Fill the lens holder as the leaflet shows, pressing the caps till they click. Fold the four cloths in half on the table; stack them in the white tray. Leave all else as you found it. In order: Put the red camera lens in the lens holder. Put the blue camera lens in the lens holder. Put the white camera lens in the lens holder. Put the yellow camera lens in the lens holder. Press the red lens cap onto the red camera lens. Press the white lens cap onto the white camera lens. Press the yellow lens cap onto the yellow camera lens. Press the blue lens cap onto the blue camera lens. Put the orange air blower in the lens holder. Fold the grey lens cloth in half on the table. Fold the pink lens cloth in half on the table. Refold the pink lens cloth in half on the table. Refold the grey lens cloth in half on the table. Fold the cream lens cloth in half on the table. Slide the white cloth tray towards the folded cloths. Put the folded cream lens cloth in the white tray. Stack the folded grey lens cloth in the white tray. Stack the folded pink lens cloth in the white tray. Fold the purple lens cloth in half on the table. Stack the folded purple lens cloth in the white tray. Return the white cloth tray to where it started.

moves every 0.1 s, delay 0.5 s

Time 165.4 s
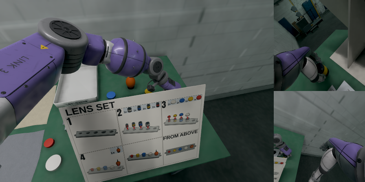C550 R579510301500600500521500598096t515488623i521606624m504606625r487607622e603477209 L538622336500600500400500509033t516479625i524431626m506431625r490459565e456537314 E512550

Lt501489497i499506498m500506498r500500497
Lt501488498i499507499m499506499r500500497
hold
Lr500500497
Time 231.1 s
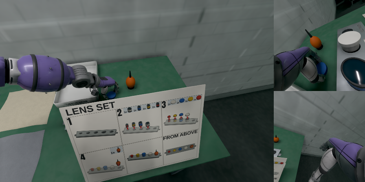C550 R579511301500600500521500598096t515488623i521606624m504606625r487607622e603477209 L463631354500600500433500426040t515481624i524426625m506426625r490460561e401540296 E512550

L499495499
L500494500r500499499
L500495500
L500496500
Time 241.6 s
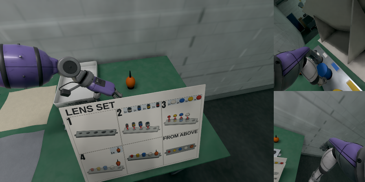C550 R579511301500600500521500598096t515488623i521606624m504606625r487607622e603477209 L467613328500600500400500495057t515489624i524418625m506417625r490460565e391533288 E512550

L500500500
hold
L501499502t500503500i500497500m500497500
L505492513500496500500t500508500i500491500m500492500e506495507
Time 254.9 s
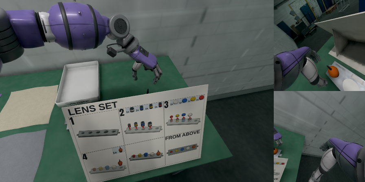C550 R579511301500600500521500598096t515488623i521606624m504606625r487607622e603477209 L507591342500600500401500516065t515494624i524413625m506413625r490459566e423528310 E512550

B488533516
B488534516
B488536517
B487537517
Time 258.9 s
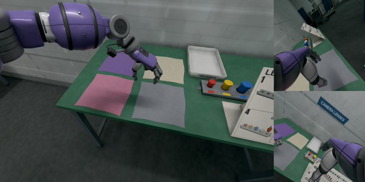C550 R579511301500600500521500598096t515488623i521606624m504606625r487607622e603477208 L507591342500600500401500516065t515494624i524413625m506413625r490459566e424528310 E512550

hold
hold
hold
R501501499
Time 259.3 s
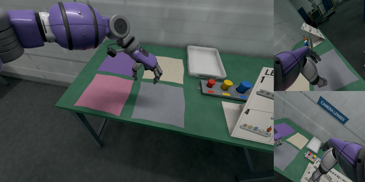C550 R579510301500600500521500598096t515488623i521606624m504606625r487607622e604477209 L507591343500600500401500516065t515494624i524413625m506413625r490459566e424528310 E512550

R506503497500502500500
R515506493500504501500
R523511489500505502500
R529516485499507503500
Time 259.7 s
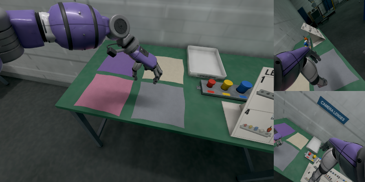C550 R579510301500600500521500598096t515488623i521606624m504606625r487607622e603477209 L507591342500600500401500516065t515494624i524413625m506413625r490459566e424528310 E512550

R531523483499508503500
R530531482498508504500e518537484
R526538483498507505500e519544487
R518544486497505505500e520551493
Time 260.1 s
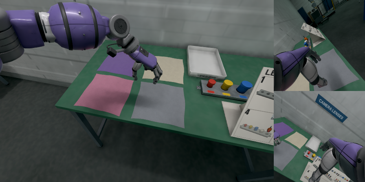C550 R585513298499600500526500597096t515488623i521606624m504606625r487607622e607482206 L507591342500600500401500516065t515494624i524413625m506413625r490459566e424528310 E512550

R507547492497502505500e517552503
R495549499496499504500e516557512
R482545506497497503500e512554523
R471540511498494502500e509551530
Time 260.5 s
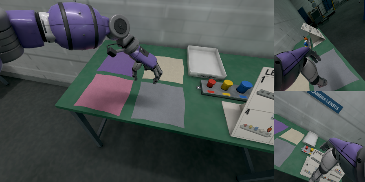C550 R597526290492600499537504593096t515488623i521606624m504606625r487607622e615498199 L507591342500600500401500516065t515494624i524413625m506413625r490459566e424528310 E512550

R463535514499491500500e504547537
R456525518501488497500e500539546
R454519518502488496500e496531548
R455510516503488495500e493522546
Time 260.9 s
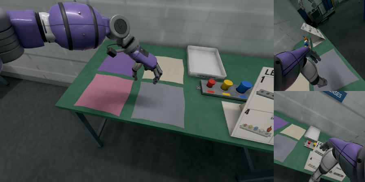C550 R595545290485599495536510593096t515488623i521606624m504606625r487607622e621521204 L507591342500600500401500516065t515494624i524413625m506413625r490459566e424528310 E512550

R458505512504489495500e490514543
R463502510504490495500e490508537
R471501507503492495500e491504530
R479499505503494496500e493501522
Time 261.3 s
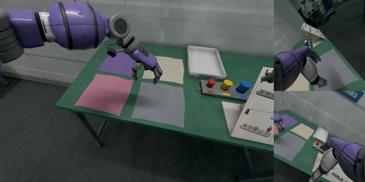C550 R578557296489599494522508597096t515488623i521606624m504606625r487607622e622538222 L507591342500600500401500516065t515494624i524413625m506413625r490459566e424528310 E512550

R487500502502496498500
R494500500501498499500
hold
hold
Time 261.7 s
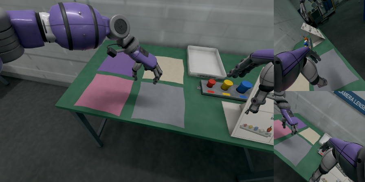C550 R563559301498600498507502600096t515488623i521606624m504606625r487607622e618543239 L507591343500600500401500516065t515494624i524413625m506413625r490459566e424528310 E512550

hold
Lt500501500i500498500m500499500r500501500
Lt500506501i499493501m500495501r500502508
Lt500512500i498490501m499489501r499495532
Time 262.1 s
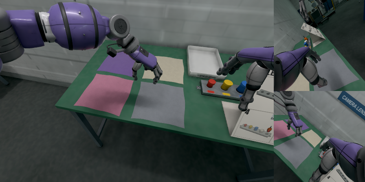C550 R559558302500600500504500600096t515488623i521606624m504606625r487607622e616543242 L507591342500600500401500516065t515494624i524413625m506413625r490459566e424528310 E512550

Lt500516499i498485499m498484500r497464553
Lt500513498i498489498m498485499r498435546
Li499493498r499440523
Lr498466503
Li500497499m500499500r500488498
R500500501t500501500i500499500m500499500r500499500 Lt500499500i500499500m500502500r500498499
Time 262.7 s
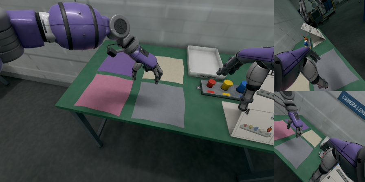C550 R559558302500600500504500600096t515488623i521606624m504606625r487607622e616543242 L507591342500600500401500516088t515505625i522402626m505403626r489455599e424528310 E512550

R499508508t500506501i500494501m500493500r500493500 L499502504500495500500t500494501i500505500m500508500r500506499
R499518518t500511501i500489501m500488500r500488500 L499506510500487500500t500488501i500512500m500513500r500511500
R498525525t500515501i500486501m500488500r500488500 L498509514500483500500t500485501i500512500m500513500r500512500
R498526527t500513500i500488500m500488500r500488500 L497509514500482500500t500487500i500511499m500513500r500512500
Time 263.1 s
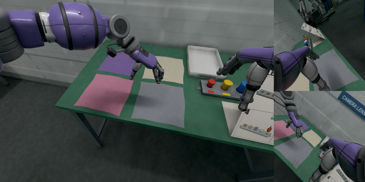C550 R559558302500600500504500600096t515488623i521606624m504606625r487607622e616543242 L507591342500600500401500516096t515512623i521397625m504393625r488396622e424528310 E512550

R498526528t500512500i500489500m500488500r500488500 L497508513500482500500t500487500i500512500m500512500r500512500
R499526528t500513500i500489500m500488500r500488500 L497507512501482500500t500487500i500513500m500512500r500512500e498492499
R500526528t500506500i500489500m500488500r500489500 L497508513501482500500t500494500i500506500m500510500r500510500e501490500
R500526528t500504500i500495500m500495500r500495500 L497509513500482500500t500496500i500505500m500505500r500505500e504490501
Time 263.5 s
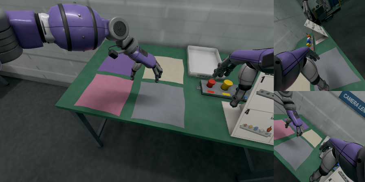C550 R559565308500600499504500600081t515499624i521594626m504595625r488596622e615547244 L507593346500600500400500500080t515501624i521407625m504405625r488405622e423528310 E512550

R500525527t500503500i500496500m500496500r500496500 L498508513500482499500t500497500m500503500r500503500
R500526527 L498509513501482500500
R500526527t500501500m500499500 L498509513501482500500
R500525528t501510499i500493499m500496499 L497508513500482500500t500501500
